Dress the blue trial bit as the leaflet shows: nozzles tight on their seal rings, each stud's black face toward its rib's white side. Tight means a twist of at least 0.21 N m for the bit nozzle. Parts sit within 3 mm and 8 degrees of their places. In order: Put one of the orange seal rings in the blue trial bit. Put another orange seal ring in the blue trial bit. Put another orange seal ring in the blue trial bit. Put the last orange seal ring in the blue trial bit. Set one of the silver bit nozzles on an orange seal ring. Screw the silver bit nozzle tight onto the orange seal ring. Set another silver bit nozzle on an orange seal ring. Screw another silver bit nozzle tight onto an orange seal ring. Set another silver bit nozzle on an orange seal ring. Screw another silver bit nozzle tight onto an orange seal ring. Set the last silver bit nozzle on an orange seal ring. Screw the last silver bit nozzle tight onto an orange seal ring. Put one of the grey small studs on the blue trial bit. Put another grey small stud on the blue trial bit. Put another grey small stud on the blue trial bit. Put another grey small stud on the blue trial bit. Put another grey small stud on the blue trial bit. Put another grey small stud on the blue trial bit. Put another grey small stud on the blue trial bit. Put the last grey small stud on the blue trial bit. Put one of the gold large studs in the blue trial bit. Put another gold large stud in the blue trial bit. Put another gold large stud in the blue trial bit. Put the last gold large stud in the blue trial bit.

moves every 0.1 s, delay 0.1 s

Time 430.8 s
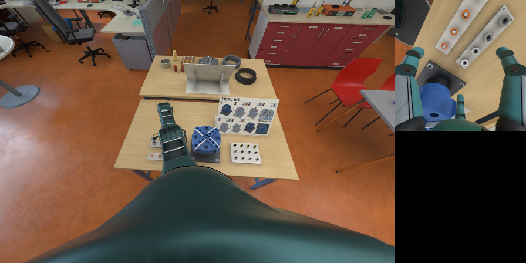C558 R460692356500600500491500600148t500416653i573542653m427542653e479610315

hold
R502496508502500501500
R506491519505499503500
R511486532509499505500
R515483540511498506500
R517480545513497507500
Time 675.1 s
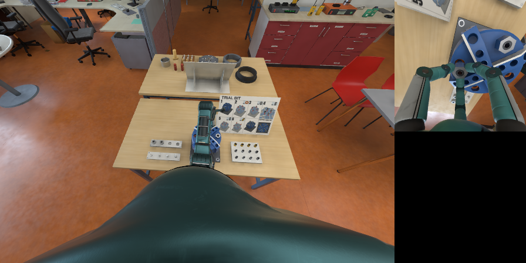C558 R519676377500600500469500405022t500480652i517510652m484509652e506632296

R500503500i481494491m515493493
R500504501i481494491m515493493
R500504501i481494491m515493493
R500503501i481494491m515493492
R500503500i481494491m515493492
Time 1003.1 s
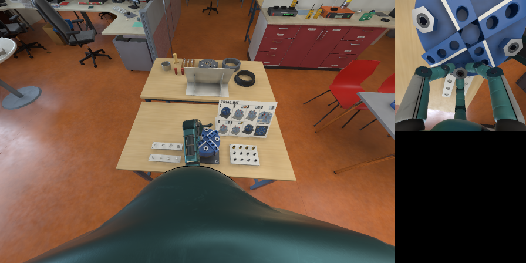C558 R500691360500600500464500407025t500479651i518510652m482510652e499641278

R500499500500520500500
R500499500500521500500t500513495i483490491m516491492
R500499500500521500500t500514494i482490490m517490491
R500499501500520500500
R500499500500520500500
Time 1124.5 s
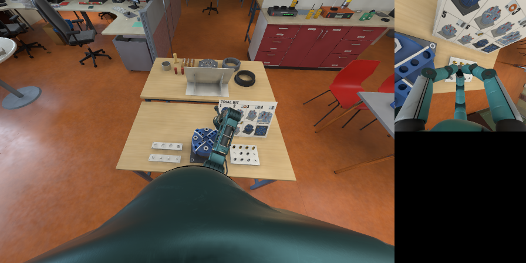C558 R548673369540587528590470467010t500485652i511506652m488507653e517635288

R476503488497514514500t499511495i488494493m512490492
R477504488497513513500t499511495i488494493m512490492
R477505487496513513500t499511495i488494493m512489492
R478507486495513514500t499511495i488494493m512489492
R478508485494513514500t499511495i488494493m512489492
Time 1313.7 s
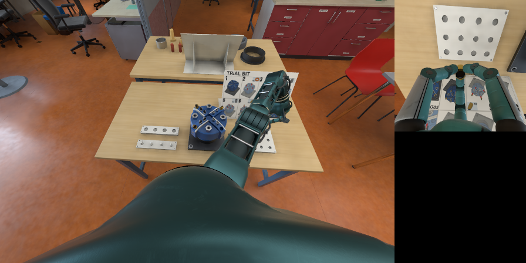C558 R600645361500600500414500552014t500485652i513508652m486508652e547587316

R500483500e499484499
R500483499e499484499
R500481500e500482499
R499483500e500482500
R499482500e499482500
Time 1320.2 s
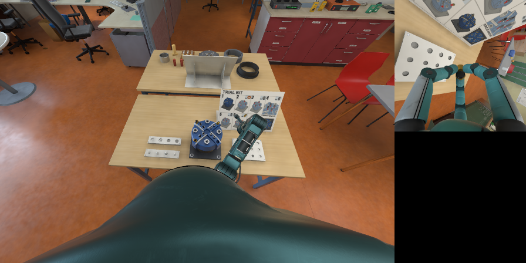C558 R585667358558575533582447478014t500486652i513508652m486508652e528634284

R489498491506515510500
R489498491506515510500
R489497492506515511500
R488498492506515511500
R487498492506514511500
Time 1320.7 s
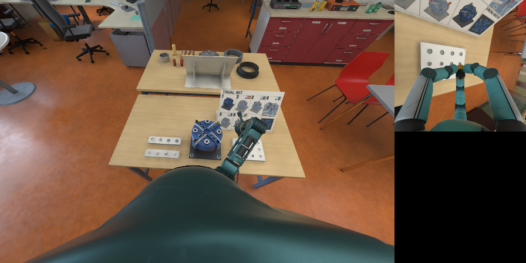C558 R579667353551582527580466451014t500486652i513508652m486508652e526637280

R485498491506514512500
R485497491505514512500
R485497491505514512500
R485497491505513513500
R486496491505513513500
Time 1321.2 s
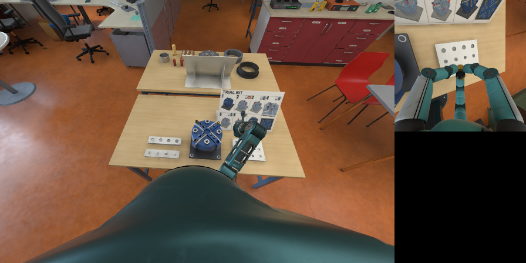C558 R571666349539589524570488430013t500486652i513508652m486508652e523639276

R486495491505513513500
R485496491504513514500
R484496491504512514500
R482496492504512515500
R481495493504512515500
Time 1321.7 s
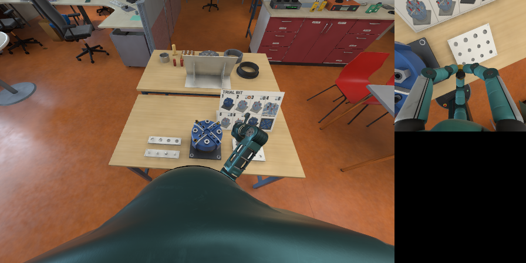C558 R563664344523594524555508417013t500486652i513508652m486508652e522641272

R481494494503511515500
R480495493503511515500
R480495493503511516500
R480495493503510516500
R479494494502510516500
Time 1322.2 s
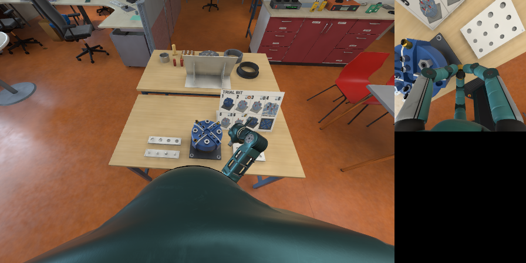C558 R552661341499596528531527409013t500486652i513508652m486508652e518643267

R478494494502509517500
R477494494502509517500
R478494494501508517500
R479495494501507515500
R483498495501506513500
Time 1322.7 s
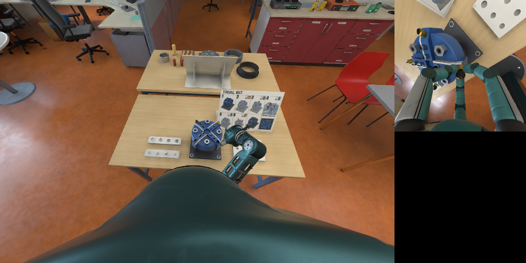C558 R540658338476592532507535406013t500486652i513508652m486508652e515645262

R487505499500504508500
R491512503
R493514505
R496512505
R499507504
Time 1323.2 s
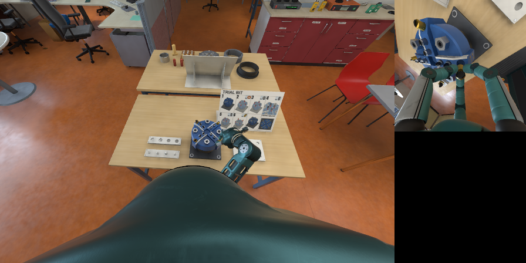C558 R535663339471590533502535406013t500486652i513508652m486508652e511645260

hold
hold
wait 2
R500501500
R500502500
R500502500
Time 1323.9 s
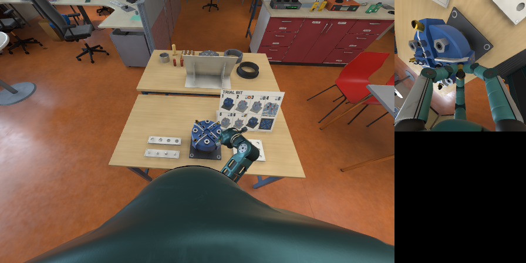C558 R535664340471590533502535406013t500486652i513508652m486508652e511645260

hold
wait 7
R500500501
R499501501
R499501501
R499502501
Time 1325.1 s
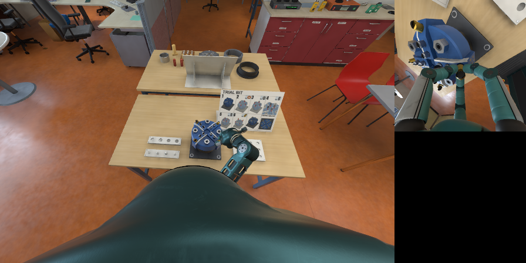C558 R535665340471590533502535406013t500486652i513508652m486508652e511645260

hold
R499501501
R498501501
R498502501
hold
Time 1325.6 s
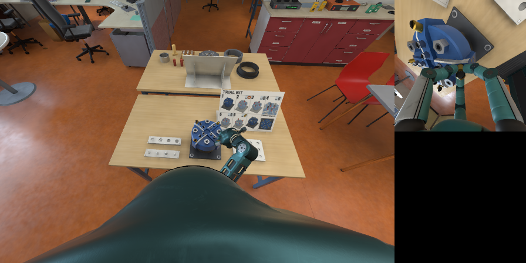C558 R534666341471590533502535406013t500486652i513508652m486508652e511645259

R499501501
R499502501
hold
R499502501
R498503501
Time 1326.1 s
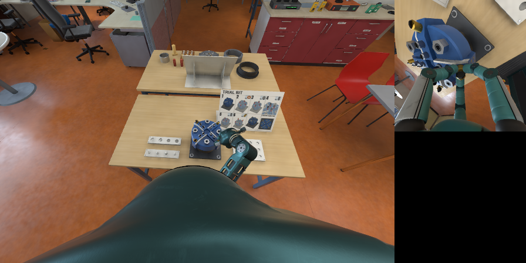C558 R534666341471590533502535406013t500486652i513508652m486508652e511646260

hold
R498503502
hold
R498500501
hold
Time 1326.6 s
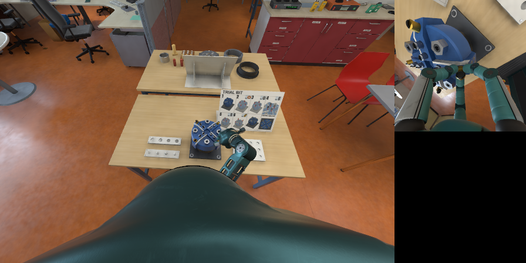C558 R534667341471590533502535406013t500486652i513508652m486508652e510646259

hold
R499500501t500507497i489494494m509494495
Rt500502499i496498498m503498498
Rt500499500i501500500m499500500
Rt500499500i501501500
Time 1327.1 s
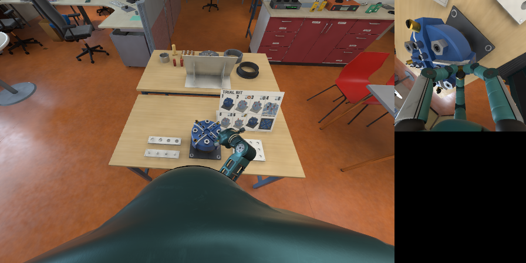C558 R534667341471590533502535406015t500485652i514508652m486508652e510646259

Rt500498500i501501500m499501500
Rt500498500i502501500m498501500
Rt500497500i503501500m497502500
Rm498501500
Rm500500499
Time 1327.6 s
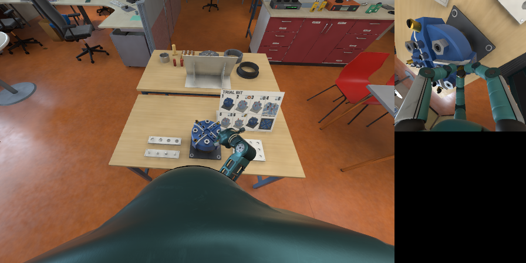C558 R533667341471590533502535406021t500482652i516509652m483510652e510646259

Ri502501501m501500500
hold
hold
R500498500
R501496499
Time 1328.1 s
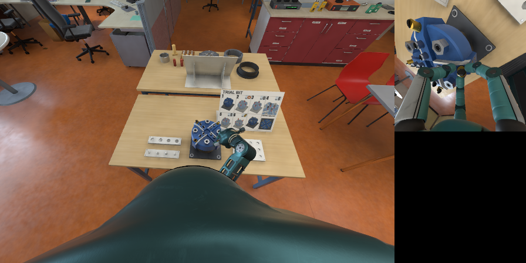C558 R534667341471590533502535406022t500481652i517510652m483510652e510646259

R502492498
R503491496
R503490496t500499500
R503490496m499500500
R503491497t500499500
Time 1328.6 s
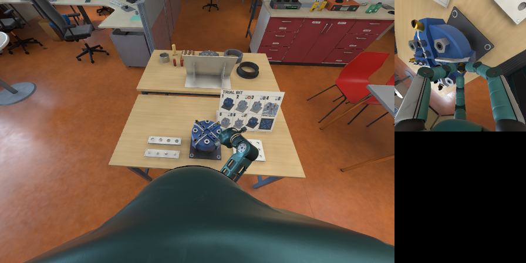C558 R535663340471590533502535406023t500481652i518510653m483510652e512645260

R503493498
R502496498
R500498499
R500499499
hold
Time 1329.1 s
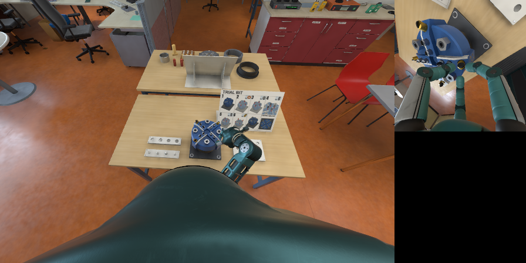C558 R535661339471590533502535406024t500480652i518510653m482510652e512645260

R500500500
hold
R500499500t500497500i502501500m497501500
R499491500499498497500t500491500i507504500m493504500
R499481500499495493500t500486500i511507500m488507500
R497475502498491488500t500484500i514508500m485508500
R496473505498490486500t500483500i516509500m484509500
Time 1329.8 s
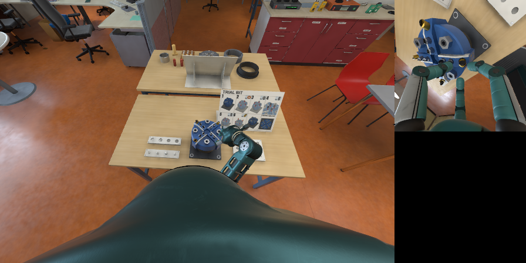C558 R535656339475592531508534406045t500468652i526515653m474515652e515644264

R491476510497489485500t500483500i516509500m484509500
R487481515497489485500t500483500i516509500m484509500
R481484520497489485500t500483500i516509500m484509500
R477485523498489485500t500483500i516509500m484509500
R476489526498490487500t500482500i516509500m484509500
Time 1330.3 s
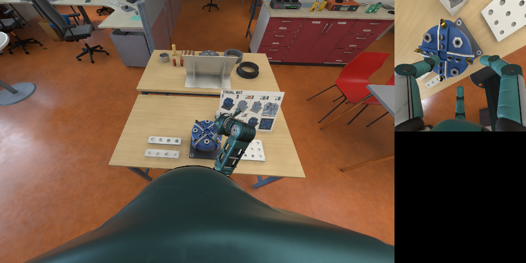C558 R530645346496597524534523409100t500441653i550529653m449529653e516641277

R478493527498491489500t500483500i516509499m484509500
R482497524498493492500t500485500i515509499m485509499
R485498519499495494500
R489500515500497495500t500493500
R492500512500498496500
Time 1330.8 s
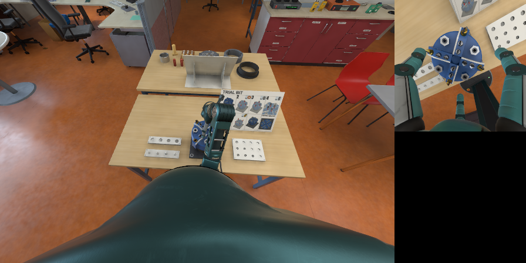C558 R520643357509597521549514414148t500417653i573542652m427542652e511637287

R495500508500498498500t500500499
R497499505
Rt500501500
R500500501
hold
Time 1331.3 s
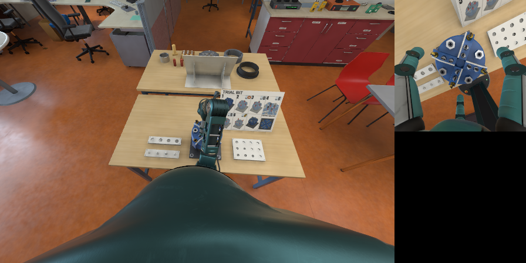C558 R519643360512597521551512415148t500416653i573542652m427542652e511636289

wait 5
R500500500500500499500
hold
hold
hold
hold
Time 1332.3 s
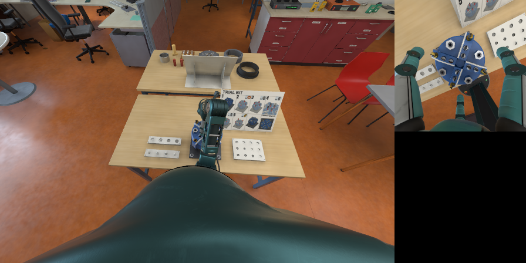C558 R519643360512597521551512415148t500416653i573542652m427542652e510636289

hold
hold
hold
hold
hold
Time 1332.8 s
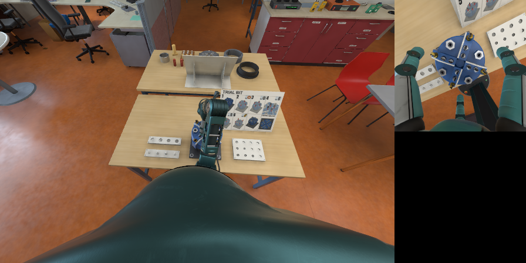C558 R519643360512597521551512415148t500416653i573542652m427542652e510636289

hold
hold
hold
hold
hold
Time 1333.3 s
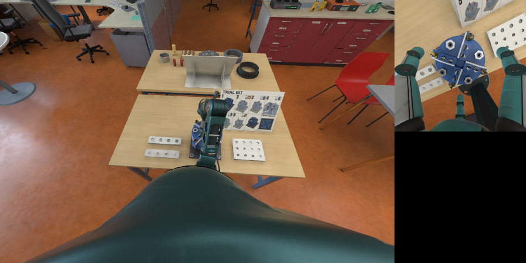C558 R519643360512597521551512415148t500416653i573542652m427542652e510636289

done
